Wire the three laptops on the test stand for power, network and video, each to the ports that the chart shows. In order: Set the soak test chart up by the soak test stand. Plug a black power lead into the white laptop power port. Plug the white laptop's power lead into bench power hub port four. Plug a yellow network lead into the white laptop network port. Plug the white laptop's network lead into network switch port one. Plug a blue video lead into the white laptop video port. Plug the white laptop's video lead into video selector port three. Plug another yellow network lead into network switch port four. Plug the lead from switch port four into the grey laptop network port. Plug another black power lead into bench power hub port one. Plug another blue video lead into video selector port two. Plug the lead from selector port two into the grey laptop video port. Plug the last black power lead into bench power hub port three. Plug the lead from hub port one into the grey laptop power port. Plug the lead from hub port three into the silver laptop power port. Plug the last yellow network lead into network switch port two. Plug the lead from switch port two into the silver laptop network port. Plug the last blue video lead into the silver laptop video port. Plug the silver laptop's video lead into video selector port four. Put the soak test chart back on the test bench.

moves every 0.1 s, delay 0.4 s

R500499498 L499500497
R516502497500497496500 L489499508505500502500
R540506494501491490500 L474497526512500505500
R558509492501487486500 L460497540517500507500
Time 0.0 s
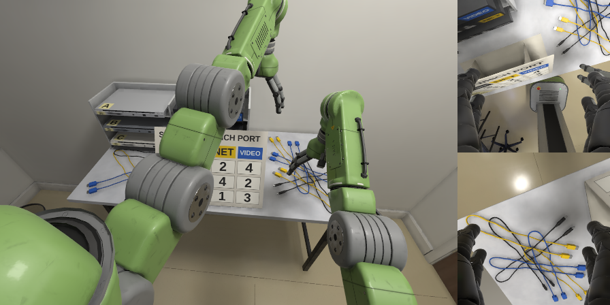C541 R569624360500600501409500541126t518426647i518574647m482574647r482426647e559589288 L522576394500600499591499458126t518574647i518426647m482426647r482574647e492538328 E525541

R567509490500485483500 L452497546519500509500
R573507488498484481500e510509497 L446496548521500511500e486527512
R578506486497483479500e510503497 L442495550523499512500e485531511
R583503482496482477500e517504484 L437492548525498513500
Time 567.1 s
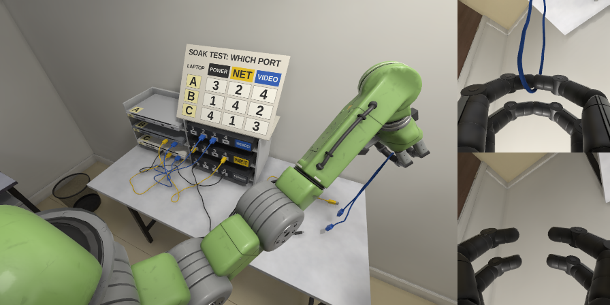C541 R647610290553579532449500586031t519477630i518524631m482523631r482477631e572616237 L608584344562577517474500596000t519504631i518495632m482495632r482505632e517582298 E525541

L504515499
L504515499
L503514500
L501509500500500499500
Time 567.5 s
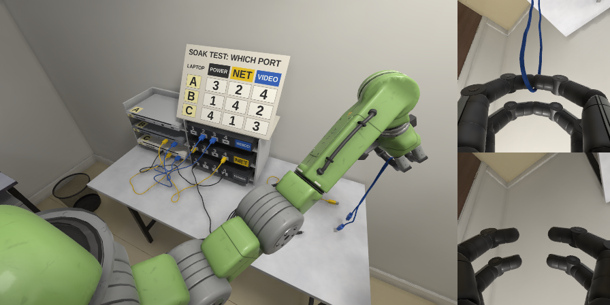C541 R647610290553579532449500586031t519477630i518524631m482523631r482477631e572616237 L610588344562577517474500596000t519504631i518495632m482495632r482505632e517584298 E525541

L500505499
L499502499
hold
hold
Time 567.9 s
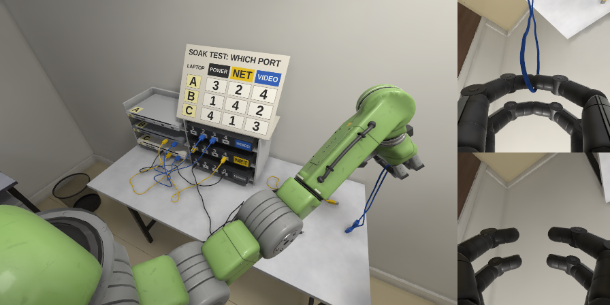C541 R647610290553579532449500586031t519477630i518524631m482523631r482477631e572616237 L612594344562577517474500596000t519504631i518495632m482495632r482505632e517588298 E525541

hold
hold
hold
hold
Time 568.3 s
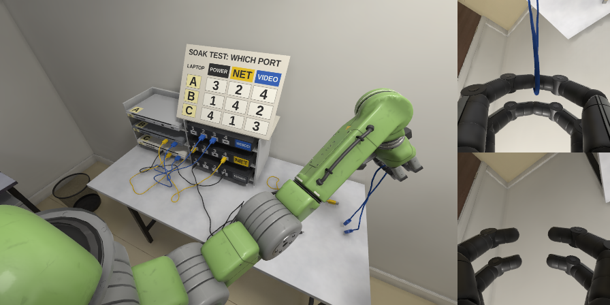C541 R647610290553579532449500586031t519477630i518524631m482523631r482477631e572616237 L613596344562576517474500597000t519504631i518495632m482495632r482505632e517589297 E525541

hold
hold
hold
hold
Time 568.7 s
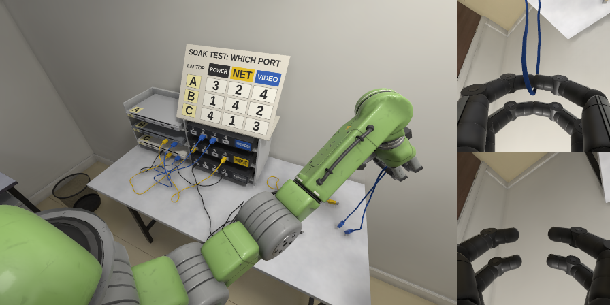C541 R647610290553579532449500586031t519477630i518524631m482523631r482477631e572616237 L613596344562576517474500596000t519504631i518495632m482495632r482505632e517589297 E525541

hold
hold
hold
hold
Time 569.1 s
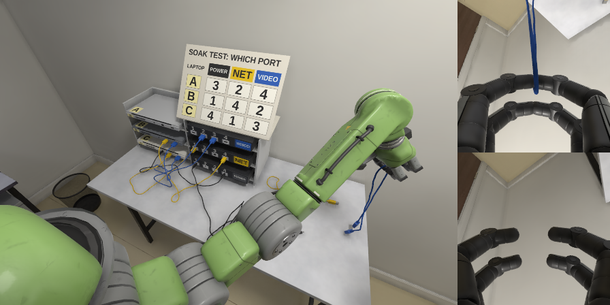C541 R647610290553579532449500586031t519477630i518524631m482523631r482477631e572616237 L613596344562576517474500596000t519504631i518495632m482495632r482505632e517589297 E525541

hold
hold
hold
hold
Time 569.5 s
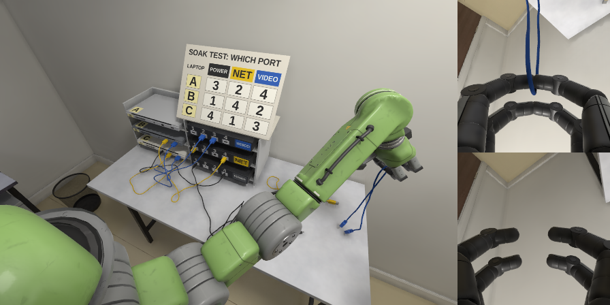C541 R647610290553579532449500586031t519477630i518524631m482523631r482477631e572616237 L613596344562576517474500596000t519504631i518495632m482495632r482505632e517589297 E525541

hold
hold
hold
hold
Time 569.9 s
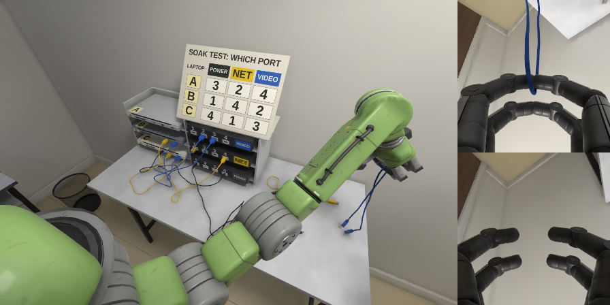C541 R647610290553579532449500586031t519477630i518524631m482523631r482477631e572616237 L613596344562576517474500596000t519504631i518495632m482495632r482505632e517589297 E525541

hold
hold
hold
hold
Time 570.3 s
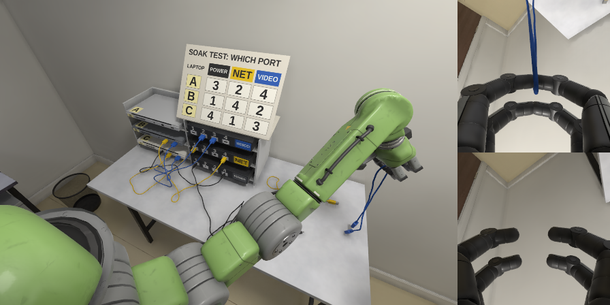C541 R647610290553579532449500586031t519477630i518524631m482523631r482477631e572616237 L613596344562576517474500596000t519504631i518495632m482495632r482505632e517589297 E525541

hold
hold
hold
hold
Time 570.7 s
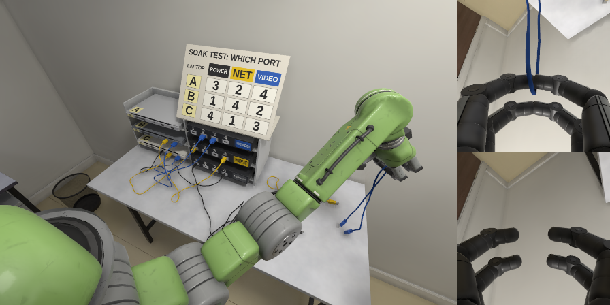C541 R647610290553579532449500586031t519477630i518524631m482523631r482477631e572616237 L613596344562576517474500596000t519504631i518495632m482495632r482505632e517589297 E525541

hold
hold
hold
hold
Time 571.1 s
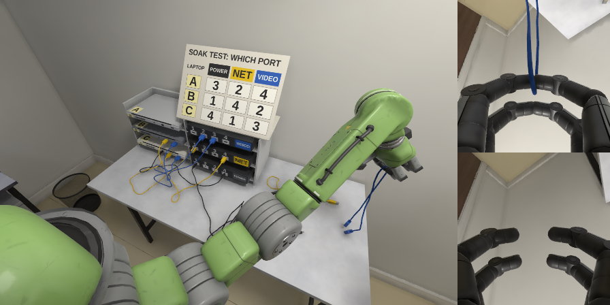C541 R647610290553579532449500586031t519477630i518524631m482523631r482477631e572616237 L613596344562576517474500596000t519504631i518495632m482495632r482505632e517589297 E525541

hold
hold
hold
hold
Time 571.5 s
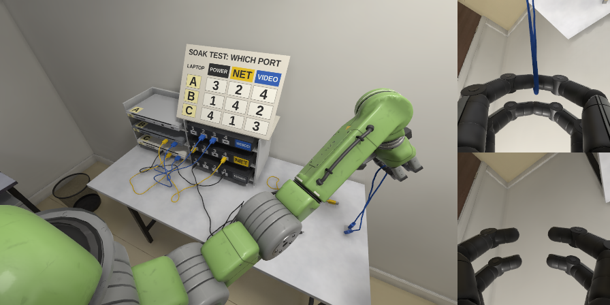C541 R647610290553579532449500586031t519477630i518524631m482523631r482477631e572616237 L613596344562576517474500596000t519504631i518495632m482495632r482505632e517589297 E525541

hold
hold
hold
L498498500500498500500
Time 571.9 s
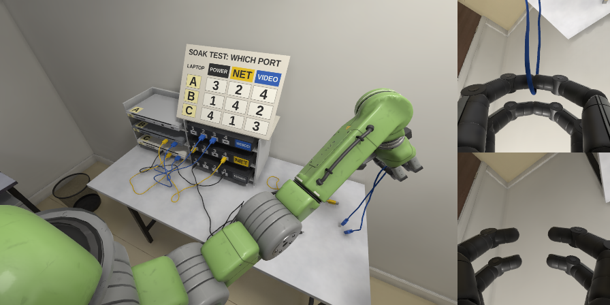C541 R647610290553579532449500586031t519477630i518524631m482523631r482477631e572616237 L613596344562576517474500596000t519504631i518495632m482495632r482505632e517589297 E525541

L498497501500495500500
L498496501500490500500
L498495501501486500500
L498494502501483500500
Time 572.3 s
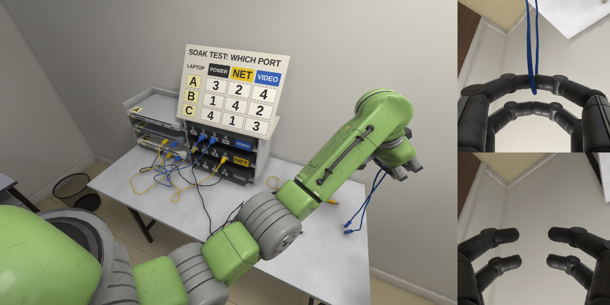C541 R647610290553579532449500586031t519477630i518524631m482523631r482477631e572616237 L613596344562576517473500596000t519504631i518495632m482495632r482505632e517589297 E525541

L498493502500482500500
L498494502500482500500
L498495503500482500500
L497496503501482500500
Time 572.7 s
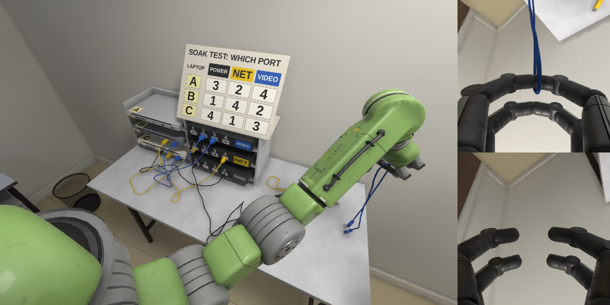C541 R647610290553579532449500586031t519477630i518524631m482523631r482477631e572616237 L612595346559576527458499591000t519504631i518495632m482495632r482505632e518589295 E525541

L497497502501482500500e509496493
L497499501500482500500
L497500500500482500500
L497501500501482500500
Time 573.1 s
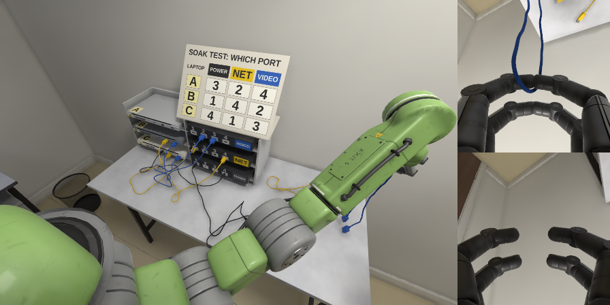C541 R647610290553579532449500586031t519477630i518524631m482523631r482477631e572616237 L612593348549576542436500577000t519504631i518495632m482495632r482505632e521587292 E525541

L497502500500483500500
L497501500500483500500
L496502499500483500500
L496504499501485500500
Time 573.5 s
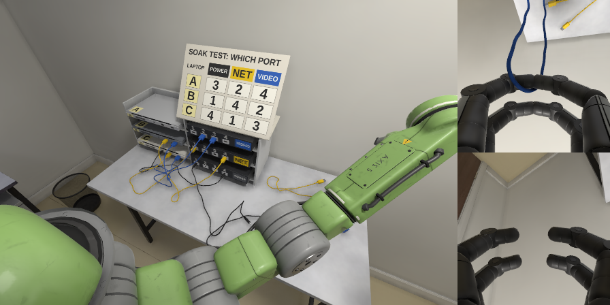C541 R647610290553579532449500586031t519477630i518524631m482523631r482477631e572616237 L610593349536576553418499557000t519504631i518495632m482495632r482505632e525584289 E525541

L496505499501488500500
L495508498500493500500
L494509497
L493511496
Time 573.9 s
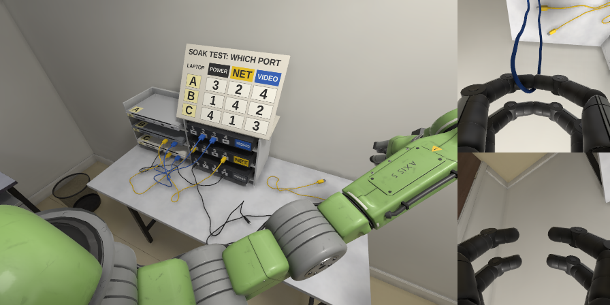C541 R647610290553579532449500586031t519477630i518524631m482523631r482477631e572616237 L609594350522576561406499535000t519504631i518495632m482495632r482505632e528580286 E525541

L494510496
L495508497
L497505498
L498502499500499500500
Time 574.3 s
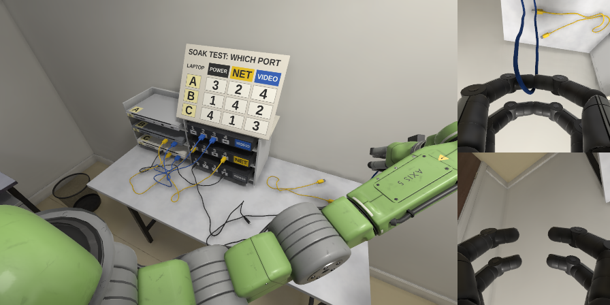C541 R647610290553579532449500586031t519477630i518524631m482523631r482477631e572616237 L607597349516576563403499526000t519504631i518495632m482495632r482505632e529580285 E525541

hold
L498499499
hold
hold
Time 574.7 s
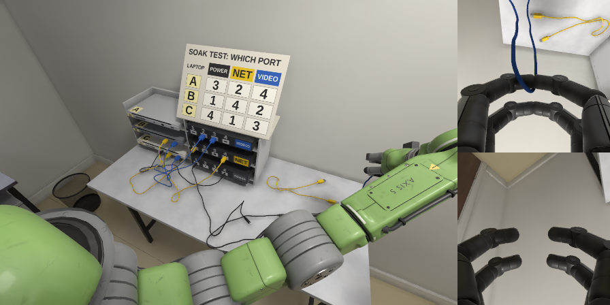C541 R647610290553579532449500586031t519477630i518524631m482523631r482477631e572616237 L606601348516576563404499526000t519504631i518495632m482495632r482505632e528584284 E525541

hold
hold
hold
hold
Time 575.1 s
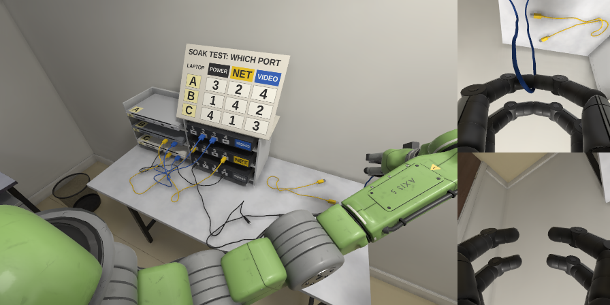C541 R647610290553579532449500586031t519477630i518524631m482523631r482477631e572616237 L606601348516576563403499526000t519504631i518495632m482495632r482505632e528584284 E525541

hold
hold
hold
hold
hold
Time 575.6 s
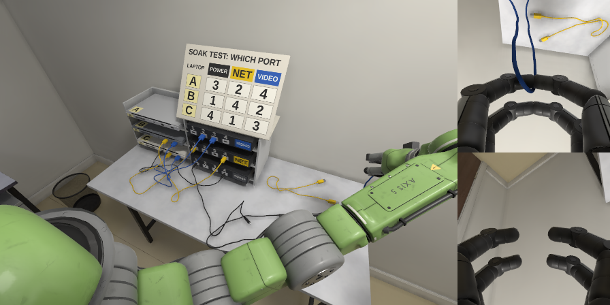C541 R647610290553579532449500586031t519477630i518524631m482523631r482477631e572616237 L606601348516576563403499526000t519504631i518495632m482495632r482505632e528584284 E525541

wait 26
L495496497
L491493494
L485489490500501500500
L480488486500502500500
L477492482500503500500
L476498480500504500500
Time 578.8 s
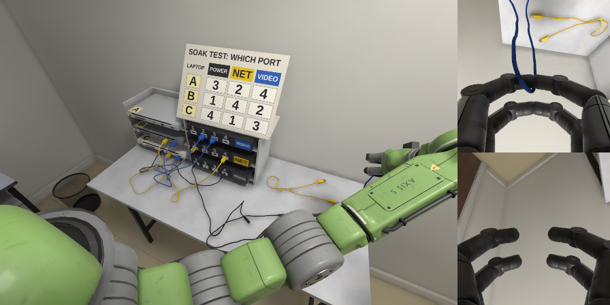C541 R647610290553579532449500586031t519477630i518524631m482523631r482477631e572616237 L605601348516576563403499526000t519504631i518495632m482495632r482505632e528584284 E525541

L475505479500506500500
L475511479500507501500
L475514479499507501500
L476514480499507501500
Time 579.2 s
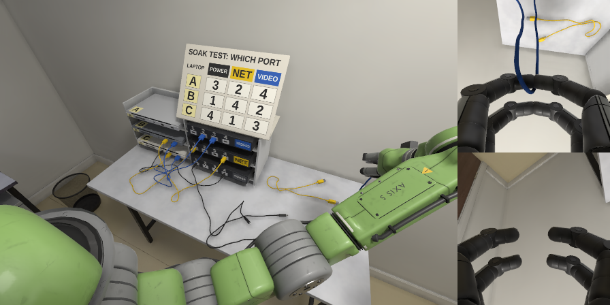C541 R647610290553579532449500586031t519477630i518524631m482523631r482477631e572615237 L598597343518576562404500529000t519504631i518495632m482495632r482505632e523588281 E525541

L477517481500507501500
L478521481500507501500
L479523482500507501500
L479524483499507500500
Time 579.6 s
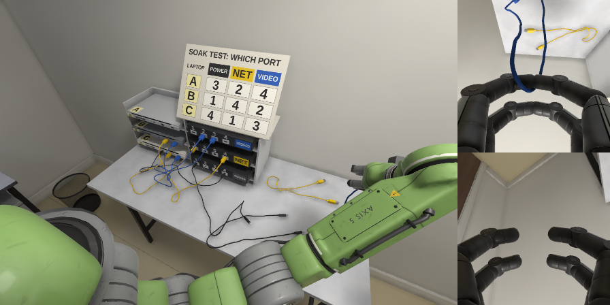C541 R647610290553579532449500586031t519477630i518524631m482523631r482477631e572615237 L589600334525576560407500538000t519504631i518495632m482495632r482505632e513599276 E525541

L479524484499506500500
L480524485500506501500
L482526487500506501500
L484528488499506500500
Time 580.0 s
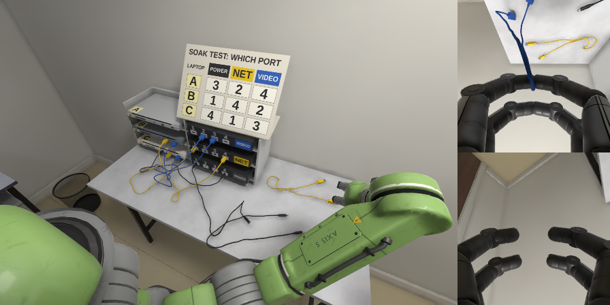C541 R647610290553579532449500586031t519477630i518524631m482523631r482477631e572616237 L580609326531576558412499548000t519504631i518495632m482495632r482505632e502610272 E525541

L488531490499506500500
L491532492500506501500
L492532493500506500500
L492532494500506500500
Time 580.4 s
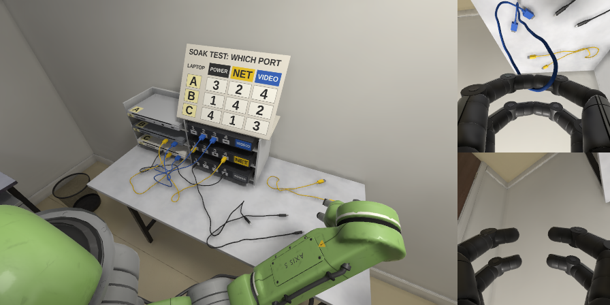C541 R647610290553579532449500586031t519477630i518524631m482523631r482477631e572616237 L573618320535576555416499555000t519504631i518495632m482495632r482505632e490619268 E525541

L492532494500505500500
L492533493500505500500
L493533494500505500500
L494533495500504500500
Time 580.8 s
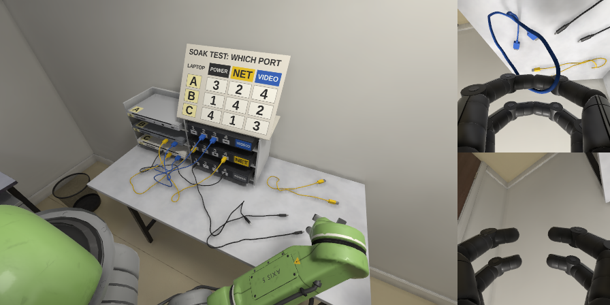C541 R647610290553579532449500586031t519477630i518524631m482523631r482477631e572616237 L569633316541576550422500563000t519504631i518495632m482495632r482505632e480627265 E525541

L496532497
L498533498500502500500
L499533499
L498534500
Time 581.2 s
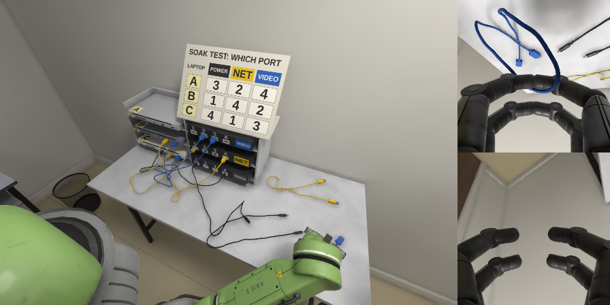C541 R647610290553579532449500586031t519477630i518524631m482523631r482477631e572616237 L567645313544576548427499568000t519504631i518495632m482495632r482505632e471632263 E525541

L497532500
L497530499
L498522499
L499513499
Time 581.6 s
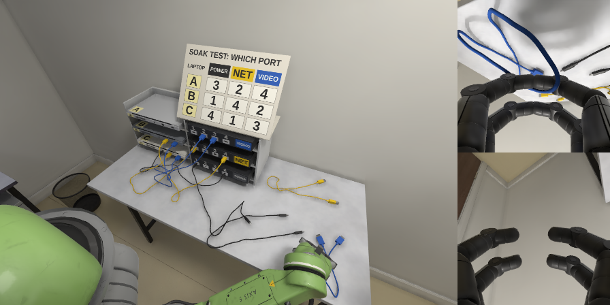C541 R647610290553579532449500586031t519477630i518524631m482523631r482477631e572616237 L566662312545577546430499571000t519504631i518495632m482495632r482505632e466636262 E525541

L499506499
hold
hold
hold
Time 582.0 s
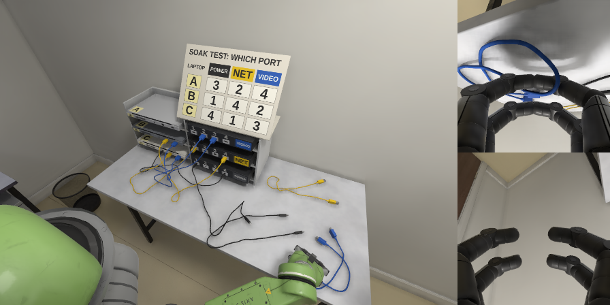C541 R647610290553579532449500586031t519477630i518524631m482523631r482477631e573616237 L565673312545577546429499571000t519504631i518495632m482495632r482505632e463639261 E525541

Lt500490494i500518489m500518489r500483489
Lt500507507i500497506m500497506r500504506
Lt500533515i500471513m500469514r500529513
Lt500539513i500459511m500457512r500540511
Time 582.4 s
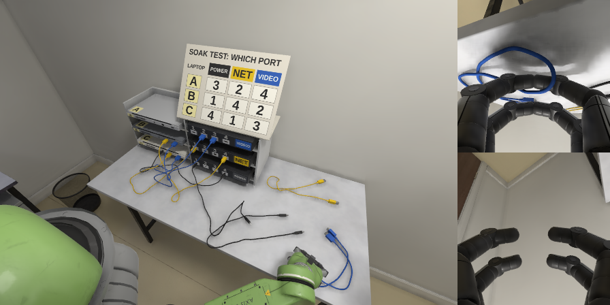C541 R647610290553579532449500586031t519477630i518524631m482523631r482477631e573616237 L565676312545576546430499571000t519505631i518495632m482495632r482505632e463639261 E525541

Lt500533506i500461507m500462507r500538507
Li500478502
hold
hold
Lt500502500
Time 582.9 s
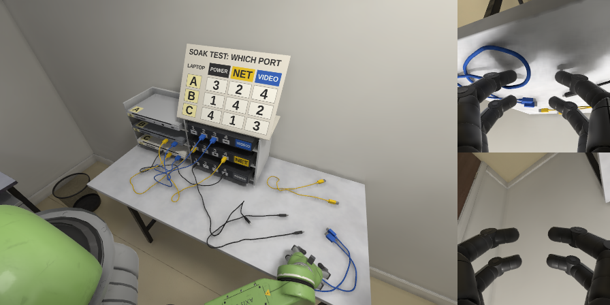C541 R647610290553579532449500586031t519477630i518524631m482523631r482477631e572616237 L565676312545576546430499571058t519539646i518465645m482463646r482535645e463639261 E525541

hold
hold
hold
hold
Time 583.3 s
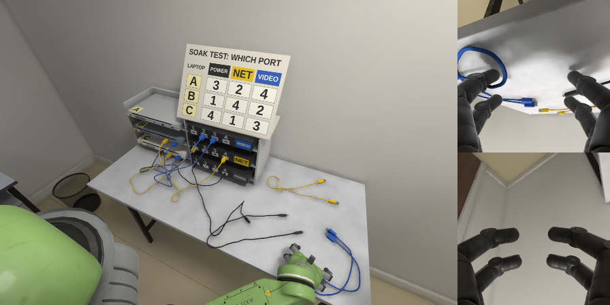C541 R647610290553579532449500586031t519477630i518524631m482523631r482477631e572616237 L565676312545576546430499571084t519550646i518450647m482450647r482550646e463639261 E525541

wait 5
L498499499499500500500
L496499499498500502500
L494497497495500505500
L491493496492500508500
L489487496492500508500
L489482497492500508500
L491478499494500506500
L494475502497500504500
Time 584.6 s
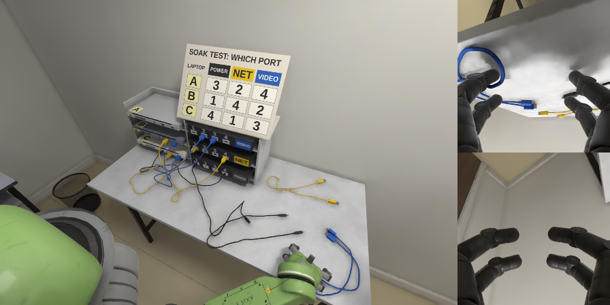C541 R647610290553579532449500586031t519477630i518524631m482523631r482477631e573616237 L564676312544579544430499571084t519550646i518450647m482450647r482550646e464638261 E525541

L495474503
L497475504500499500500
L498479504
L498484503501500499500
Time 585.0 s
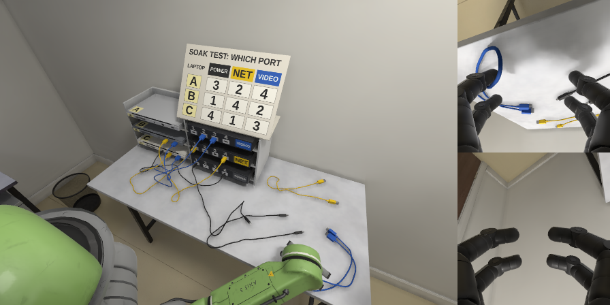C541 R647610290553579532449500586031t519477630i518524631m482523631r482477631e572616237 L560670310535587534430500571084t519550646i518450647m482450647r482550646e468634263 E525541

L498491501
L498496500
hold
hold
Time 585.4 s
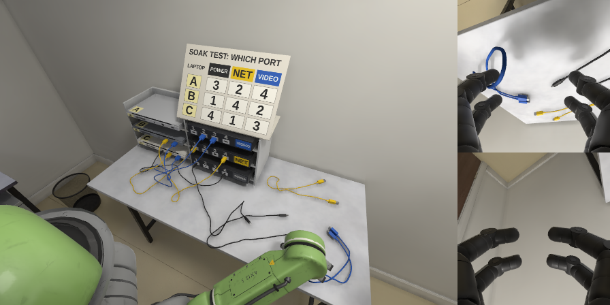C541 R647610290553579532449500586031t519477630i518524631m482523631r482477631e572616237 L559659312533588533429499571084t519550646i518450647m482450647r482550646e470631264 E525541

hold
hold
hold
L500500500
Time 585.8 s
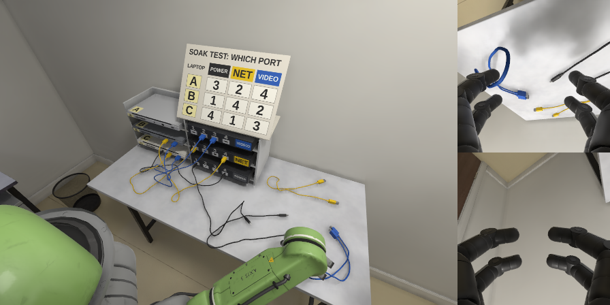C541 R647610290553579532449500586031t519477630i518524631m482523631r482477631e572616237 L558657313534588534430499571084t519550646i518450647m482450647r482550646e470631264 E525541

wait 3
L499503500499500501500t500505500i500495500m500495500r500505500
L500507502498500502500t500511500i500489500m500489500r500511500
L501511504496500503500t500515500i500485500m500485500r500515500
L502515505495500505500t500517500i500483500m500483500r500517500
L503518505494500506500t500513500i500486500m500487500r500514500
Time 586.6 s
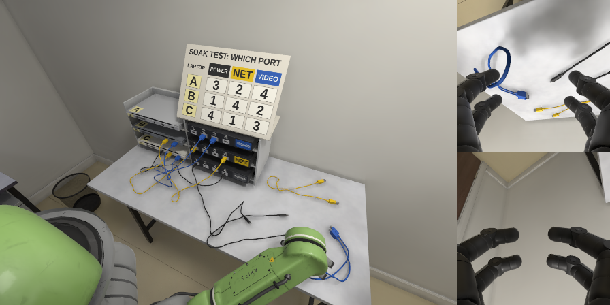C541 R647610290553579532449500586031t519477630i518524631m482523631r482477631e572616237 L559657313533588534430499571084t519550646i518450647m482450647r482550646e470631264 E525541

L503519505494500506500
L503520505494500506500
L503520505494500506500
L505518504494500505500
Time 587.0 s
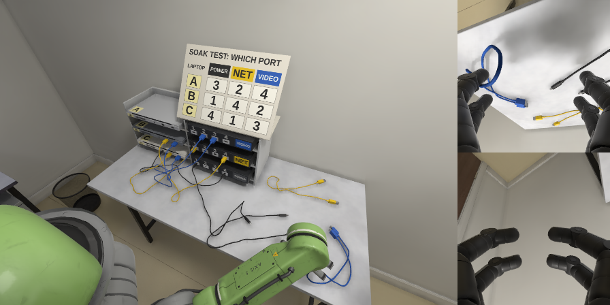C541 R647610290553579532449500586031t519477630i518524631m482523631r482477631e573616237 L559662314529591529429499571117t519567647i518434647m482433647r482566647e474630266 E525541

L508516503494500506500
L513513501494500506500
L516509499494500506500
L515504497495500505500
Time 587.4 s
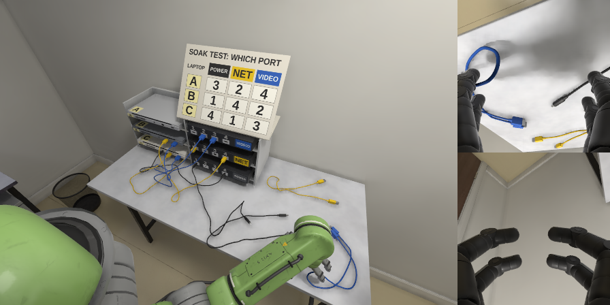C541 R647610290553579532449500586031t519477630i518524631m482523631r482477631e572616237 L561671316520596521430499571126t519574647i518426647m482426647r482575647e480629270 E525541

L513498496496500503500
L511491496
L509485496
L505480498502500499500
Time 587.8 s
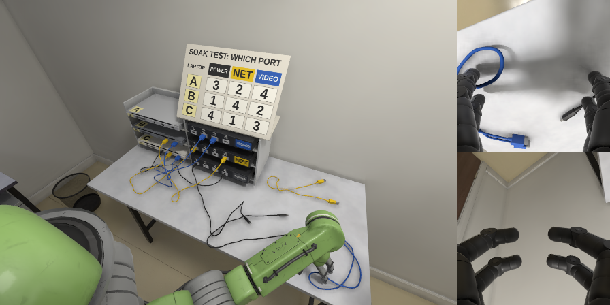C541 R647610290553579532449500586031t519477630i518524631m482523631r482477631e572616237 L566678317511599512430499571126t519574647i518426647m482426647r482574647e490626275 E525541

L501479500502500498500
L499479501502500497500
L498480502503500497500
L498485502
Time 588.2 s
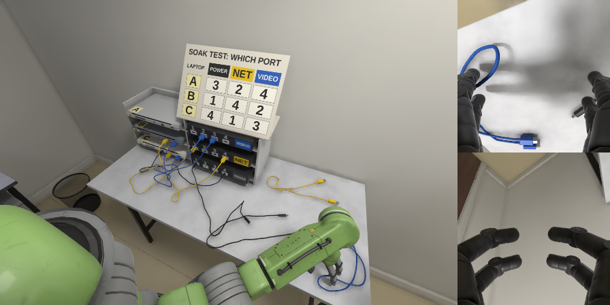C541 R647610290553579532449500586031t519477630i518524631m482523631r482477631e572616237 L571675315508599508430500571126t519574647i518426647m482426647r482574647e496622277 E525541

L498490501501500499500
hold
hold
hold
